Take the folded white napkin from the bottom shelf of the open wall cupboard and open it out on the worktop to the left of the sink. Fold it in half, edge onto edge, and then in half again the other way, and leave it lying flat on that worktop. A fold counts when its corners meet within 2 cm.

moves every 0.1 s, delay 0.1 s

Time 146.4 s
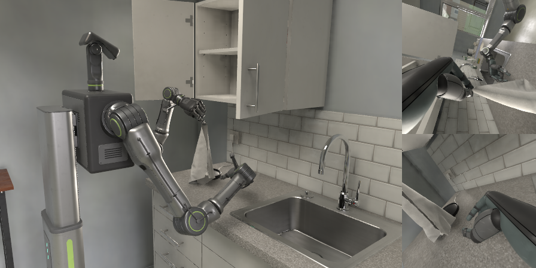C511 R531628632437547562570500571010t518536648i518575649m508552589r488548579l475546571e489634524 L503565663567574504465527590000t513451649i520438650m508447576r488449568l474451561e429606688

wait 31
R488504499502507501500
R477509498504515502500t501501500
R467513497506522503500t501505499i501496499m500500498r500501498l500500498
R464513497506524503500t500501500i500499500m499500500r500501500l501500500
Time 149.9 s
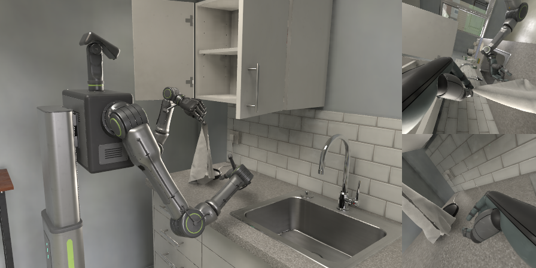C511 R529629632440545566574500567010t518536648i518575649m508552589r488548579l475546571e484637523 L503565663567574504465527590000t513451649i520438650m508447576r488449568l474451561e429606688

R464513498507525504500
R466513499506524504500t500503499i500497499m500500499r500500499l500500499
R471510504505520503500t500499500i499500500m501500500r500499500l499500500
R477507510504515502500t500501500i499500500l499500500
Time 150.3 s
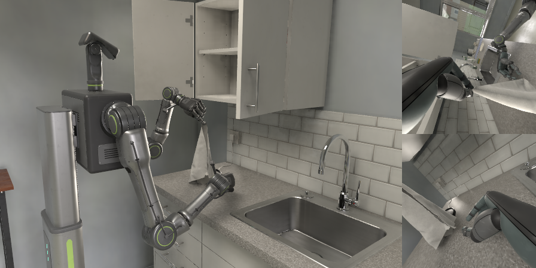C511 R520633631457539582588499547008t518537648i519574649m507552588r488548578l475546571e457647523 L503565663567574504465527590000t513451649i520438650m508447576r488449568l474451561e429606688

R484503517t500503500i500497500m500500498r500500498l501500499
R489501520i501495499m500500496r500500496l501501497
R494496520t500499501i500501501m499500501r500500501l501500501
R496493517
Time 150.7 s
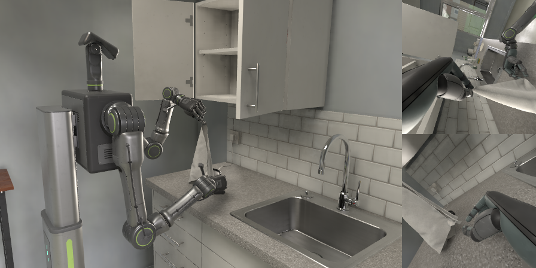C511 R513635636470534589595499532002t518541647i519570648m508552586r488548576l475547569e440650532 L503565663567574504465527590000t513451649i520438650m508447576r488449568l474451561e429606688

R497491514i499503501l500500502
R498490510m500500501
R498492507
hold
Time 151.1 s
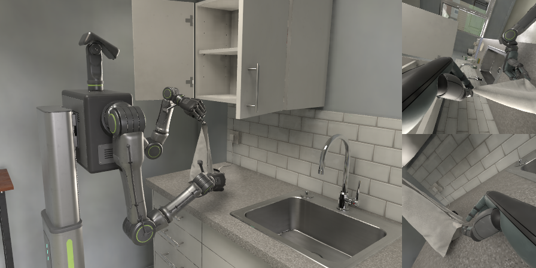C511 R512633641470534589595500532006t518538648i518573649m507552588r488548579l475547571e439649538 L503565663567574504465527590000t513451649i520438650m508447576r488449568l474451561e430606688

R499497501
hold
hold
hold
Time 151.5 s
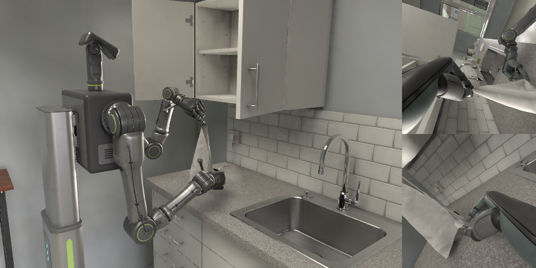C511 R512632642470534589595500532006t518538648i518573649m507552588r488548579l475547571e439649540 L503565663567574504465527590000t513451649i520438650m508447576r488449568l474451561e429606688

hold
hold
R499500499
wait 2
R499499499
Rt500505500i501496500
R499497500t500506500i501494500
Rt500506500
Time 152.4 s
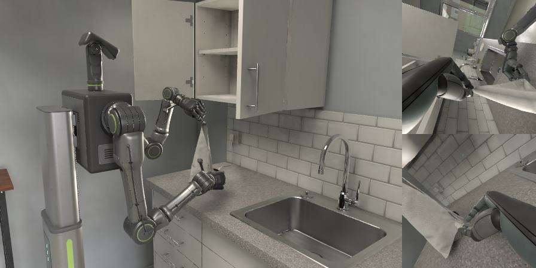C511 R512632642470534589595500532005t518539648i519572649m507552588r488548579l475547571e439649539 L503565663567574504465527590000t513451649i520438650m508447576r488449568l474451561e429606688

Rt500506500i500494500
Rt500505500i500495500
Rt500505500i501494500
Rt500506500i501494499
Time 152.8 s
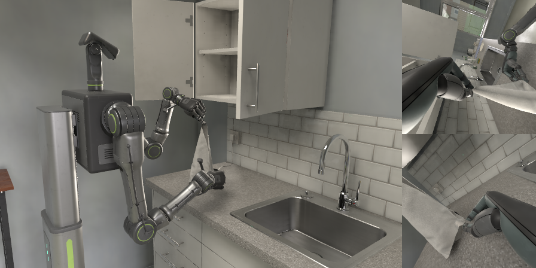C511 R512632642470534589595500532000t518547648i519565650m507552588r488548579l475547571e440649540 L503565663567574504465527590000t513451649i520438650m508447576r488449568l474451561e429606688

Rt500507499i501493498
Rt500506498i501494498
Rt501510496i502490497m500500498r500501498l500500499
Rt501514495i502485495m500500496r500500496l501500497
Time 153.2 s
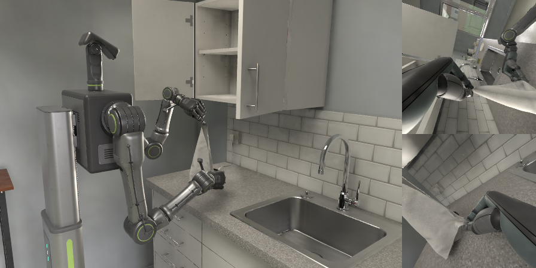C511 R512632642470534589595500532000t518548649i519565650m507552588r488548579l475547571e440649540 L503565663567574504465527590000t513451649i520438650m508447576r488449568l474451561e429606688

Rt501515495i502485495
Rm500500496r500500496l501501497
Rm500500496r500500497l501501497
Rr500500497
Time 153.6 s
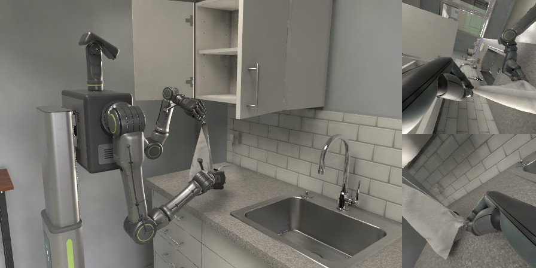C511 R512632642470534589595500532000t518547649i519563650m507552584r489548574l475547567e440649540 L503565663567574504465527590000t513451649i520438650m508447576r488449568l474451561e429606688

R500497497499500500500m500500496r500501497l500500497 L498501499500501499500t506488497
R504489486495497497500t501514496i502487496m500500496r500501497l500500497 L495508498498506496500i501510496
R509480473490493494500r499501497 L491516496496512493500t506488496m500500499r499500499
R514472462486490492500i502488496m500500497r499501497l500501498 L488522495494516491500l500500499
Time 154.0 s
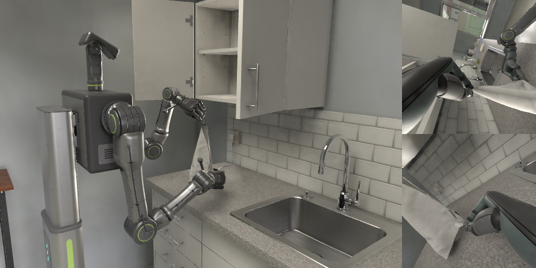C511 R512631641470536589595500532000t518547649i519563650m507552579r489548570l475548564e441649539 L502566663568573503467528590000t512451649i520438650m508447576r488449568l474451561e429607688

R515469458484488492500m500501497l500501498 L487524494493517490500
R515469456483488491500r500501498 L486525494492517490500
R513470456482487491500m500502499r500502499l500501499 L485525494492517490500r500499499
R509471456482487491500r500502499 L483527493492518490500
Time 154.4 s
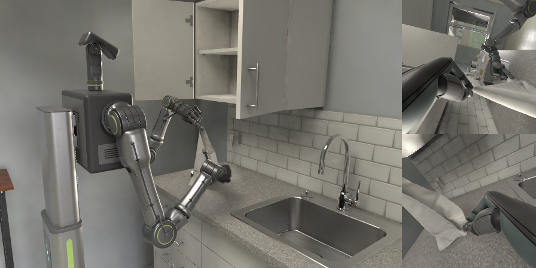C511 R517623628464552577590498543000t518547649i520562650m507553575r488549568l474549561e463646524 L499573660574566485487536592000t512451648i520438649m508447575r488449567l474451561e418616689

R505473456482487491500 L481529491492518489500
R502477458482487491500 L478534487492518489500
R498480460482487491500 L474538484492518489500
R495483461482487491500 L471540481492518490500
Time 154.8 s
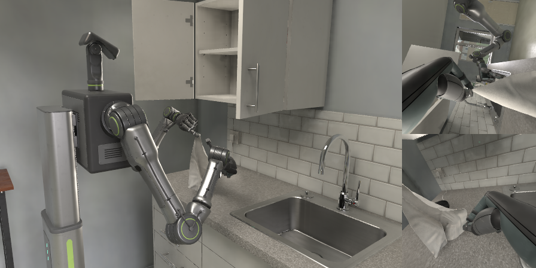C511 R520615613461570560583498555000t518547649i520562650m507554575r488551567l474550561e486634508 L494582657576554464510544589000t512451648i520438649m508447575r488449567l474451560e407625686

R492484462482487491500 L470541481492518490500
R491485462482487491500 L470541480492518490500
R489486462482487491500 L471542480492518490500
R489487462482487491500 L471542480493519490500
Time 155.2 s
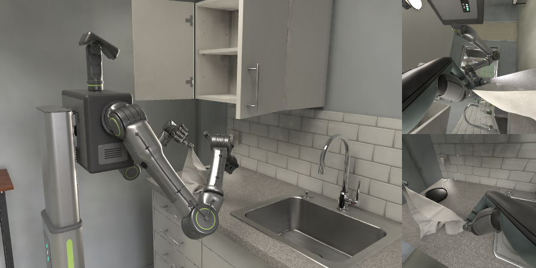C511 R518611600463584539575502566000t518547649i520562650m507554575r488551567l474550561e499622499 L484595650573541445533550580000t512451648i520438649m508447575r488449567l474451560e398634676

R489488463483487491500t501514496 L472540481493518490500
R492491473488491494500 L479528486495513493500
R494494485493494497500 L488515492
R497498495
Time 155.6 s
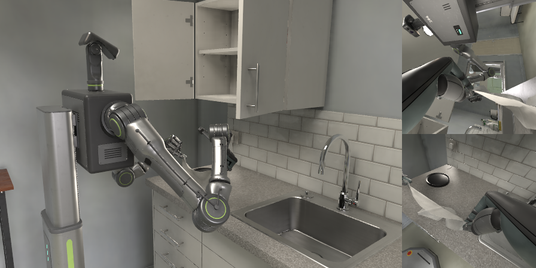C511 R515608587468593519566508575000t517547649i520562650m507554575r488551567l474550561e507611492 L475607643565527429553551568000t512451648i520438649m508447575r488449567l474451560e393640666

hold
hold
hold
hold
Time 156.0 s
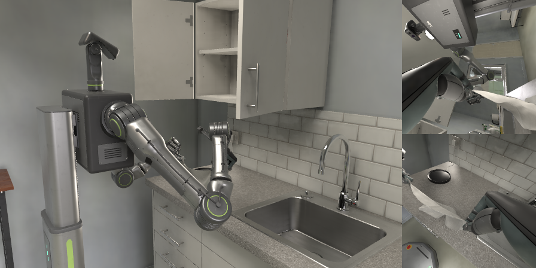C511 R515608585468593515564510576000t517547650i520562650m507554575r488551567l474550561e508610492 L475609642563526427555551566000t512451648i520438649m508447575r488449567l474451560e393640665

R498498500
R498498501
hold
R498499501
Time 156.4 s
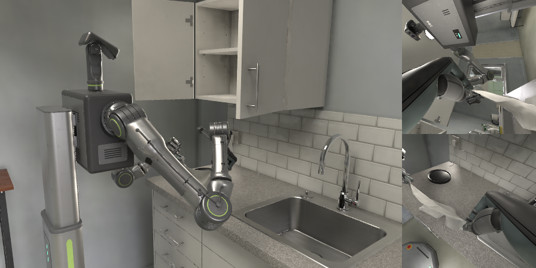C511 R515608585468593515564510576000t517547650i520562650m507554575r488551567l474550561e508610492 L475608642563527427555551566000t512451648i520438649m508447575r488449567l474451560e393640665

hold
hold
hold
R498497500 L498498500
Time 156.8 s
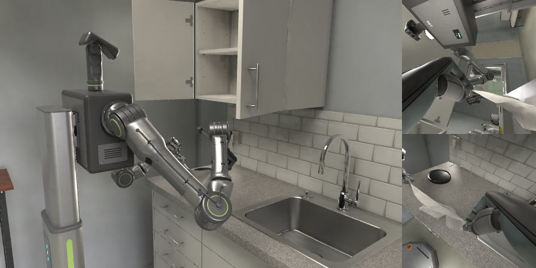C511 R515608586468593515564510576000t517547650i520562650m507554575r488551567l474550561e508610492 L475608642563527427555551566000t512451648i520438649m508447575r488449567l474451560e393640665

R498492500e500495503 L498492500e501492501
R498483500e500486503 L498484500e501484501
R498474500e501477503 L498475500e502475502
R498467500e504470502 L498468500e503471503
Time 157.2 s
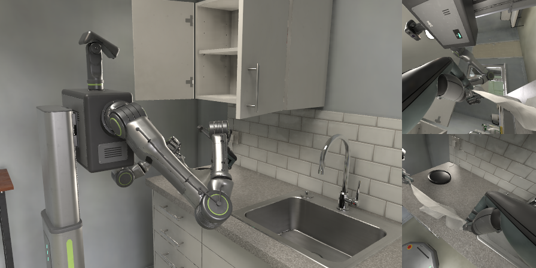C511 R515606586468593515564510576000t517547650i520562650m507554575r488551567l474550561e509608492 L475606642563527427555551566000t512451648i520438649m508447575r488449567l474451560e393638665

R498466500e504469502 L498467500e503470503
R499467500e503470502 L499467500e503470503
R499470500e501473502 L499470501e502471502
R498472500e499475502 L499472500e501472501
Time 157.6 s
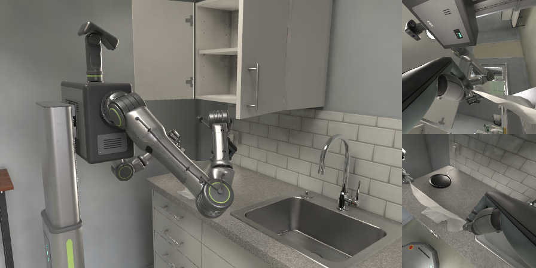C511 R515595586468593515564510576000t517547650i520562650m507554575r488551567l474550561e510598492 L474596642563527427555551567000t512451648i520438649m508447575r488449567l474451560e393629666

R498473500e499475503 L498473500e501472501
R498472500e499475503 L498472500e501472501
R498472500e499475503 L498472500e501472501
R498474500e498476503 L498474500e501472501
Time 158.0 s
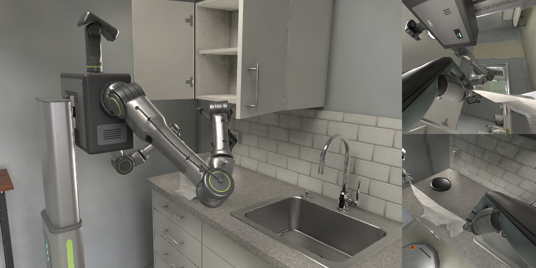C511 R515586586468593515564510576000t517547650i520562650m507554575r488551567l474550561e510589492 L475587642563527427555551566000t512451648i520438649m508447575r488449567l474451560e393620666

R498479500e494482503 L498480500e500474499
hold
hold
hold
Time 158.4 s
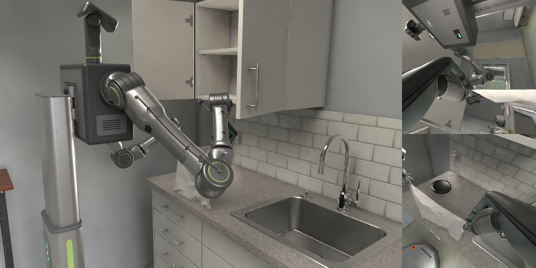C511 R515579586468593515564510576000t517547650i520562650m507554575r488551567l474550561e509582492 L474580642563527427555551566000t512451648i520438649m508447575r488449567l474451560e393612665

L499498501
hold
hold
hold
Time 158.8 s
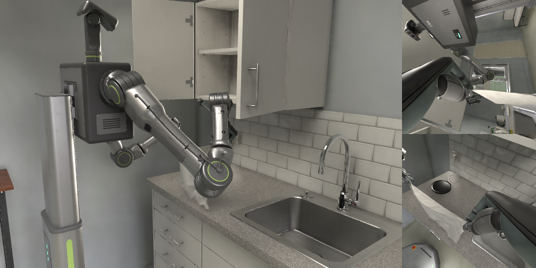C511 R515579586468593515564510576000t517547650i520562650m507554575r488551567l474550561e508582492 L475580642563527427555551566000t512451648i520438649m508447575r488449567l474451560e393612665

hold
L498499500
hold
hold
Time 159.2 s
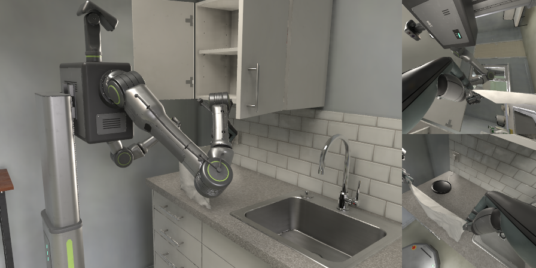C511 R515579586468593515564510576000t517547650i520562650m507554575r488551567l474550561e508582492 L475580642563527427555551566000t512451648i520438649m508447575r488449567l474451560e393612665

hold
hold
R512502508 L510503507500497500500
R525507516499501500500i502489497 L522509514501495500500t506488497i501509497
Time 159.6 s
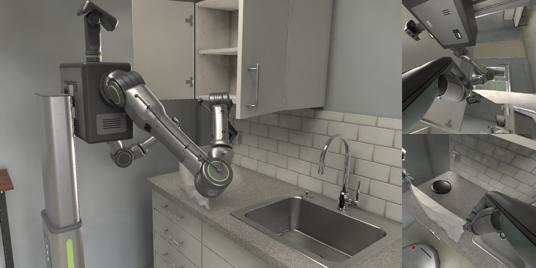C511 R515579586468593515564510576000t517547650i520562650m507554575r488551567l474550561e508582492 L475580642563527427555551566000t512451648i520438649m508447575r488449567l474451560e393612665

R535520523496503500500t501513496i502490497m500499500 L531522520501492500500t506489497
R537533525493506500500t501512496m500499501r500500501l501500501 L534534522502492500500m500500501r500501501l501500501
R536543524491507500500i501490497 L533543522503491501500i501508498
R534547523490508500500m500500502l501499501 L532547521503491501500t506490498m500500502r500501502l501500502
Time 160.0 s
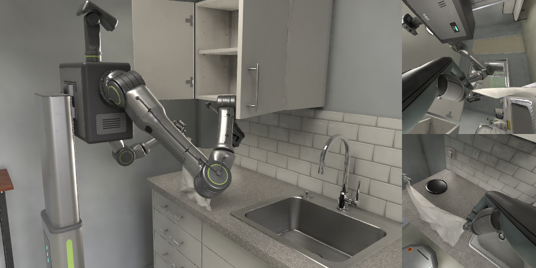C511 R523583590468594514566511575000t518548649i520563650m507554575r488551567l474550561e508588503 L482584646567527431551551570000t512452648i520438649m508447575r488449567l474451560e395610668

R533548522489507500500r500499501l500499501 L531547520504490502500
R534548523488506499500 L532547521504489504500
R535547525487505499500t501511497m500500501l500500501 L534546522504488506500m500501501l500501501
R537547526487504498500r500500501 L535545523504487507500r500500501
